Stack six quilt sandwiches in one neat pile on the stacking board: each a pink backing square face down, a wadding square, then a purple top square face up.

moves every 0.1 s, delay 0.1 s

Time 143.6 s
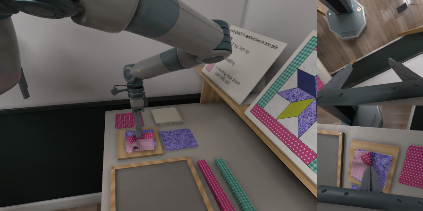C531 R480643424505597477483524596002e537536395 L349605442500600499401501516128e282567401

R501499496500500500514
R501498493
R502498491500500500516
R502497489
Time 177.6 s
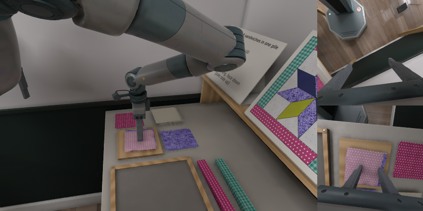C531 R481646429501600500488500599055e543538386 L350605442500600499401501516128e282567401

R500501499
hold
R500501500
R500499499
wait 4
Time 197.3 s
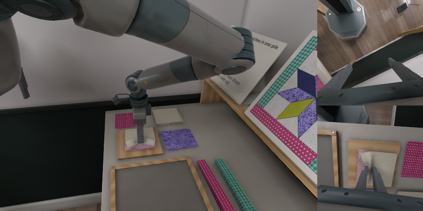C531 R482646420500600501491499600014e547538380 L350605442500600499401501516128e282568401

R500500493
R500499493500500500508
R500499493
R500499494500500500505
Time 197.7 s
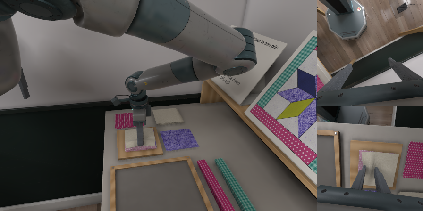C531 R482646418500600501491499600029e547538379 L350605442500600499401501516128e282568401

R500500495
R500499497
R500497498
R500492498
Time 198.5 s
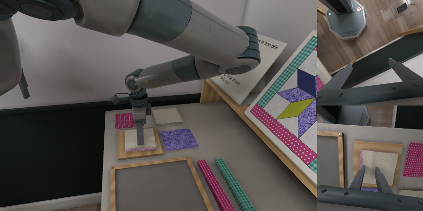C531 R483641417500600501491499600034e549536378 L350605442500600499401501516128e282568401

hold
hold
hold
R514498500500497500509
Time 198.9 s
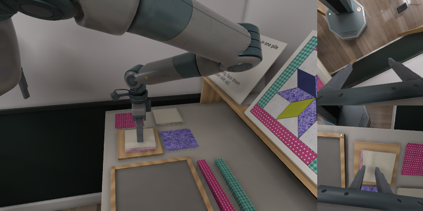C531 R482639417500600501491499600034e549536378 L350605442500600499401501516128e282568401

R529496501500495500518
R545495502500493499500
R555496502500492500500
R563498503500493500500e520476474
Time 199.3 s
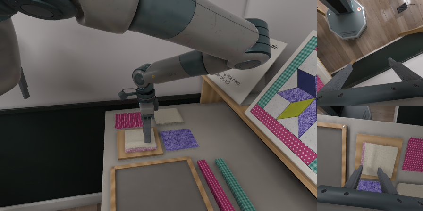C531 R493638418501600501485500599052e554531372 L350605442500600499401501516128e282568401

R569501504
R570509506
R567517506500499500505
R552524505
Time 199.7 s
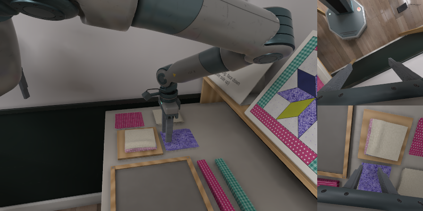C531 R515641420500600500481500598056e559525364 L350604442500600499401501516128e282568401

R534526503
R517520501501500499497
hold
hold
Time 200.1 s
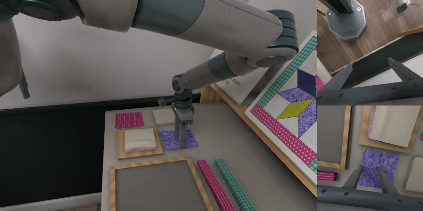C531 R524648421500600501480499598054e559527363 L350604442500600499401500516128e282568401

hold
hold
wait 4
R498499499
hold
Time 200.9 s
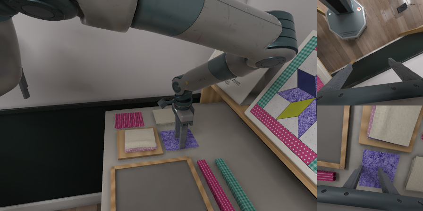C531 R524648421501600501480499598054e559527363 L350604442500600499401500516128e282568401

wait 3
R499499500
hold
R499500501
R499501501
R499501501
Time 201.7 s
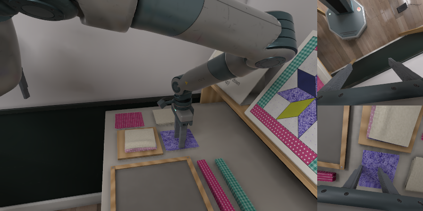C531 R523648421501600501480499598054e559528364 L350604442500600499401500516128e282568401

hold
R499500500
R499501499
hold
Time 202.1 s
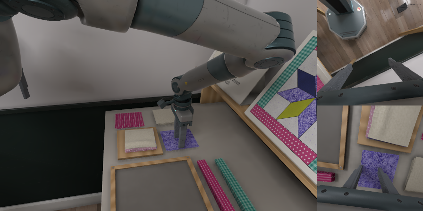C531 R523649422501600501480499598054e558528364 L350604442500600499401500516128e282568401

hold
R499500499
hold
R499500499
R499500499
hold
R499500499
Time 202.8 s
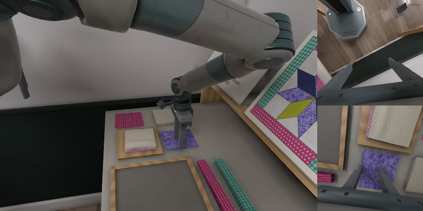C531 R523649421501600501480499598054e558528364 L350604442500600499401500516128e282568401

hold
R499501499
R499499499
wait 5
R500499499500500500490
R500499500500500500490
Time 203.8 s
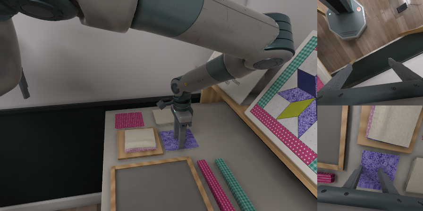C531 R523649421501600501480499598044e558528364 L350604442500600499401500516128e282568401

hold
hold
hold
R499499499500500500490
R499499499500500500490
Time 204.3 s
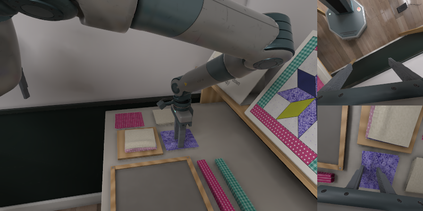C531 R523649422501600501480499598041e558528364 L350604442500600499401500516128e282568401

R499499499500500500504
hold
R500499499500500500490
hold
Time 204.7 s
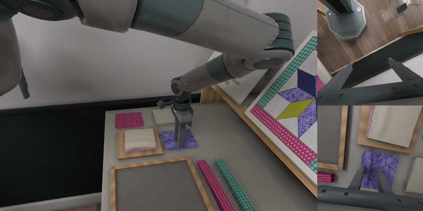C531 R523649422501600501480499598038e558528364 L350604442500600499401500516128e282568401

hold
hold
R499499499500500500490
R499499499500500500490
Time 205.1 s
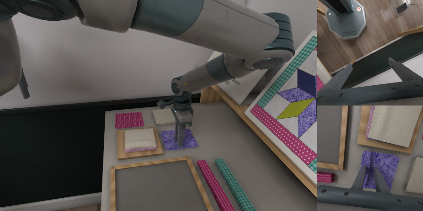C531 R523649422500600501480499598018e558528364 L350604442500600499401500516128e282568401

hold
hold
R500499499500500500491
hold
hold
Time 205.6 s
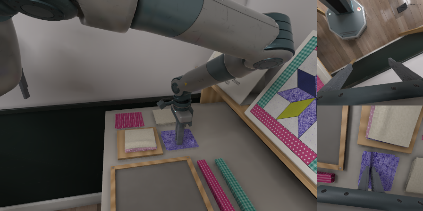C531 R523649421500600501480499598008e558528364 L350604442500600499401500516128e282568401

hold
R499499500500500500495
hold
hold
hold
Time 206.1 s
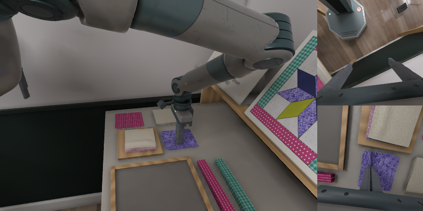C531 R523649422500600501480499598002e558528364 L350604442500600499401500516128e282568401

R500490500
R500481500
R500470502500501500500
R499465504
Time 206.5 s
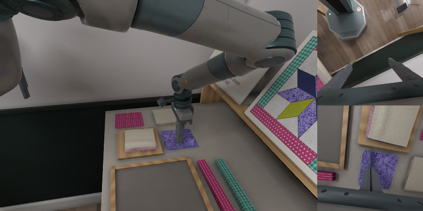C531 R523645422500600501481499598002e559526363 L350604442500600499401500516128e282568401

R499460507
R498459509
R497458511
R497460510
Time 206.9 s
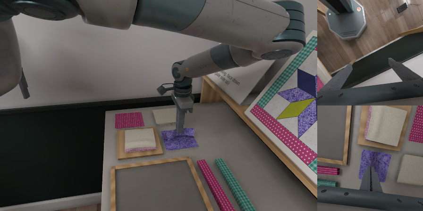C531 R523633425500600501481499598002e561521362 L350604442500600499401500516128e282568401

R497464510
R498469509
R499479506
R499488503
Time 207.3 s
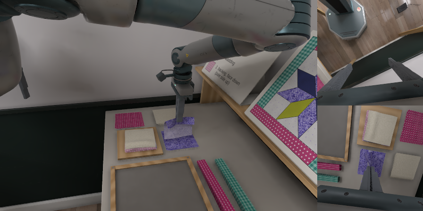C531 R522623428500600501481499598002e562517362 L350604442500600499401500516128e282568401

hold
hold
hold
hold
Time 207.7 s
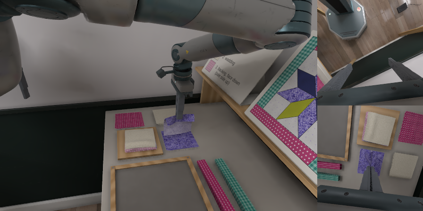C531 R522622428500600501481499598002e562517362 L350604442500600499401500516128e282568401

hold
hold
hold
hold
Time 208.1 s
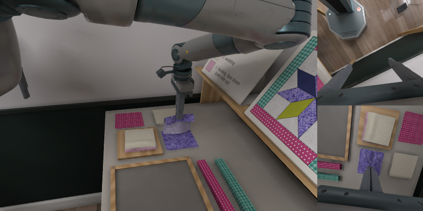C531 R522622428500600501481500598002e562517362 L350604442500600499401500516128e282568401

hold
R490497503500501500500
R480495507500502500500e494501517
R469492512500503500500
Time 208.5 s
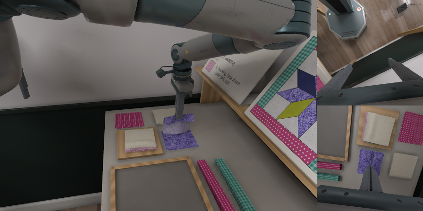C531 R520621429500600501482500598002e561517364 L350604442500600499401500516128e282568401

R462491514500504499500
R457491515500504499500
R452493515500504499500
R448494515
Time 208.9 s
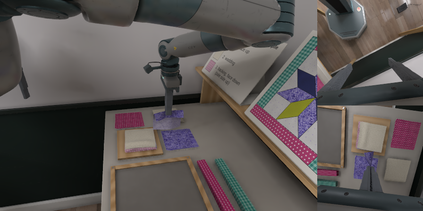C531 R507619434501600500486500599002e557519373 L350605442500600499401500516128e282568401

R445496514
R441498514e474511542
R440501513
R448504510
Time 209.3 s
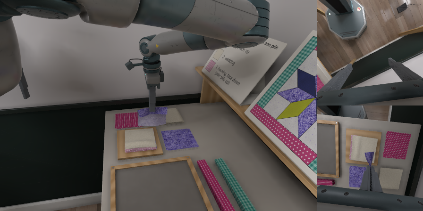C531 R490618438501600500487500599002e550523385 L350604442500600499401500516128e282568401

R461507507
R477515500
R489522495
R496527488499500501500
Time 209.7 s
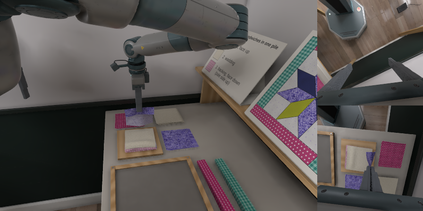C531 R480623440501600500487500599002e544527392 L349605442500600499401501516128e282568401

R501528482497501501500
R503527476493501500500
R504526472491500499500
R504524469489500498500
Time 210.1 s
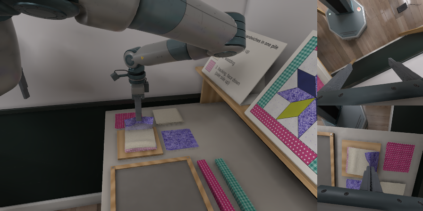C531 R480631433501600494488506599002e543531390 L350605442500600499401501516128e282568401

R505523469488500498500e493509504
R505522471489500499500
R504521474491500499500
R503519479
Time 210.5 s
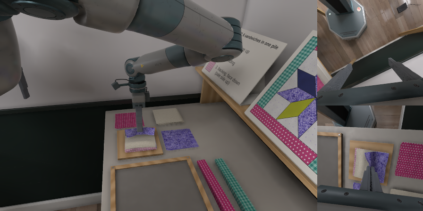C531 R482639424503598483488518598002e542534390 L349605442500600499401501516128e282568401

R502515484
R502512488504500500500
R501509492509500501500
R501506493514500502500
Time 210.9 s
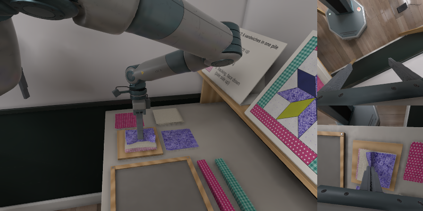C531 R483643420503599484488516598002e543537388 L349605442500600499401501516128e282568401

R500504494516500502500
R500502494513500502500
hold
hold
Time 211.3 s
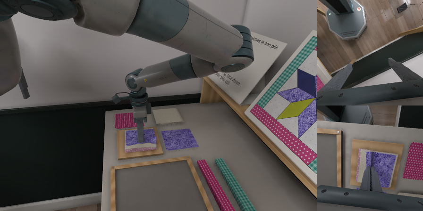C531 R483645419501600498488502599002e547537381 L350604442500600499401501516128e282568401

hold
R500499500
hold
hold
hold
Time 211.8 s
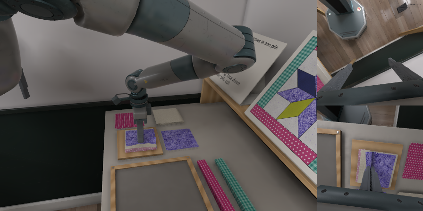C531 R483645419501600499488501599002e547537380 L350604442500600499401501516128e282568401

hold
R501499499
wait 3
R499499499501500500500
R497499499502500500500
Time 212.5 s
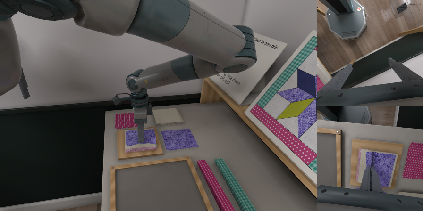C531 R483645419501600499488501599002e547537380 L350605442500600499401501516128e282568401

hold
R497499499
R498499499
hold
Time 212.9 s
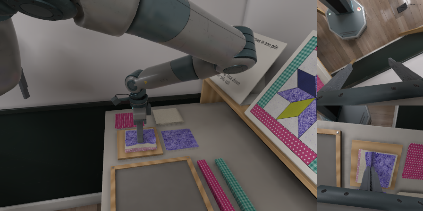C531 R482645419501600501488500599002e547538380 L350605442500600499401501516128e282568401

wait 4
R500500499
hold
R499501499
hold
R499501500
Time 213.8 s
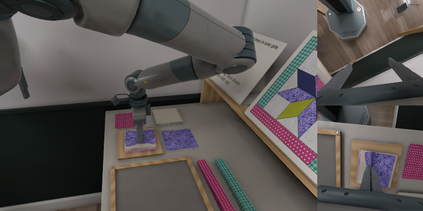C531 R482645419501600500488500599002e547538380 L350605442500600499401501516128e282568401

hold
hold
R500500499
R500501499
hold
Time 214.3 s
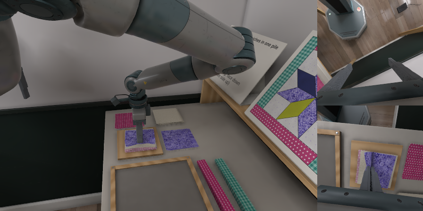C531 R482645419501600500488500599002e547538380 L350605442500600499401501516128e282568401

R500499499
hold
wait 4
R500499497500500500505
R500499496500500500510
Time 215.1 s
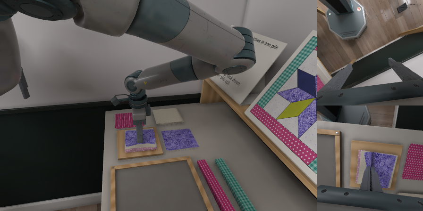C531 R482645419501600500488500599003e547538380 L350605442500600499401501516128e282568401

R500499494
R500499493500500500508
R500499492
R501499493500500500508
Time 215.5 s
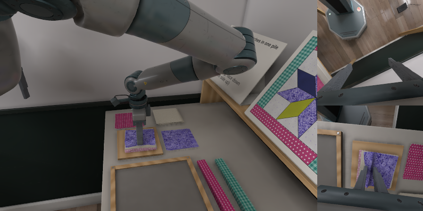C531 R482645417501600500488500599020e547538379 L350605442500600499401501516128e282568401

R501500493
R501500493500500500506
hold
R500499496
